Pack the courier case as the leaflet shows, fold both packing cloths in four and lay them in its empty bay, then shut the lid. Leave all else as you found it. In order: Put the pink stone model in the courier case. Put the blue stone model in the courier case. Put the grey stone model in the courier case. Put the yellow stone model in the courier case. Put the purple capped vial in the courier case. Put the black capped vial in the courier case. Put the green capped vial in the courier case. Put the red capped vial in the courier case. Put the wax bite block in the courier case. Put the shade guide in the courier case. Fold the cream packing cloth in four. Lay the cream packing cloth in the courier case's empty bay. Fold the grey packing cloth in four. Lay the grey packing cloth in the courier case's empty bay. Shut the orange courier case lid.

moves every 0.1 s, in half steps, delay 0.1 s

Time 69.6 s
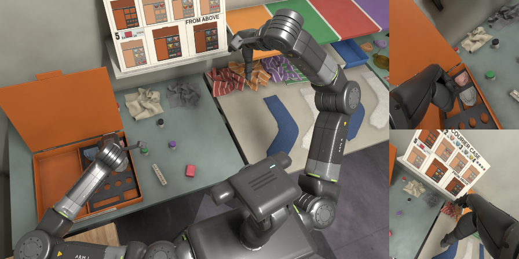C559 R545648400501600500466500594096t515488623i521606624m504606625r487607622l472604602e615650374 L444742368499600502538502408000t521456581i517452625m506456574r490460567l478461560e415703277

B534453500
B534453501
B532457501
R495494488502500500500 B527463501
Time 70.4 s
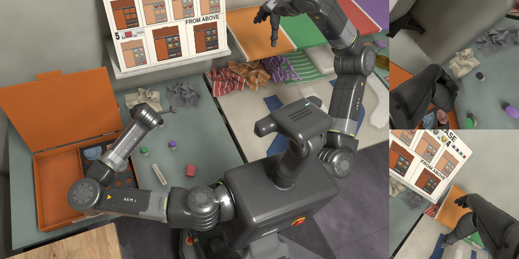C559 R569649436500600499466501594096t515488623i521606624m504606625r487607622l472604602e637650407 L467742402498600501539502408000t521456580i517452624m506457574r490460567l478461560e437703309

hold
hold
hold
hold
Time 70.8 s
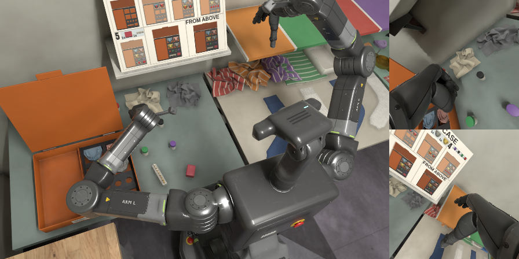C559 R567648434500600500465500594096t515488623i521606624m504606625r487607622l472604602e636650407 L466742401499600502539502408000t521456580i517452624m506457574r490460567l478461560e437703309

hold
hold
hold
R502498498 L502500506502488506500
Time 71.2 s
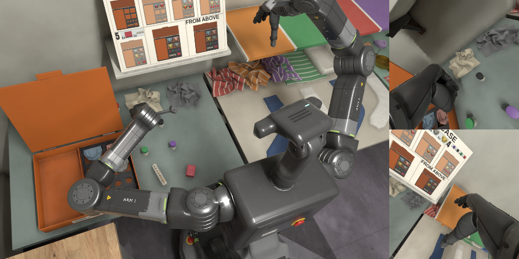C559 R568648435500600499465501594096t515488623i521606624m504606625r487607622l472604602e637650407 L467743402499600501538502408000t521456580i517452624m506457574r490460567l478461560e437703309

L501502518501476512500
L503502522503470516500
L503502522503468518500
L503502520503470518500
